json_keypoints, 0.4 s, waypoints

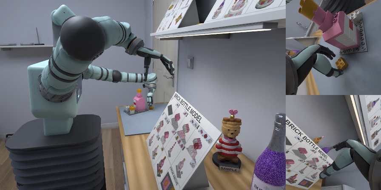R 413 -265 383, 16 -27 -95, 93 -27 24, 81, tips 13 -10 103, 18 89 104, 3 89 105. L 541 346 49, 13 -7 -99, 46 89 0, 46, tips 12 -10 104, 18 -69 105, 4 -69 105. Base. Camera 228 -883 504, 19 94 -29, 98 -20 -2
{"right": {"points": [393.6, -232.1, 497.1, 365.8, -251.3, 371.4, 459.8, -278.4, 395.1], "thumb": [12.7, -10.3, 103.3], "index": [17.8, 89.0, 104.3], "middle": [3.4, 89.5, 105.3]}, "left": {"points": [525.8, 353.8, 167.6, 556.4, 375.4, 48.8, 525.8, 316.6, 48.8], "thumb": [12.5, -9.9, 104.3], "index": [17.8, -68.8, 104.9], "middle": [3.5, -68.9, 105.0]}, "base": [0.0, 0.0, 0.000]}

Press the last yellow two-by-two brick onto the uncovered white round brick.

{"right": {"points": [393.8, -232.0, 497.1, 365.9, -251.3, 371.4, 459.9, -278.4, 395.0], "thumb": [12.6, -10.2, 103.3]}, "left": {"points": [524.2, 353.1, 142.7, 554.8, 374.7, 23.9, 523.7, 315.8, 23.9], "thumb": [12.2, -9.6, 105.1]}}
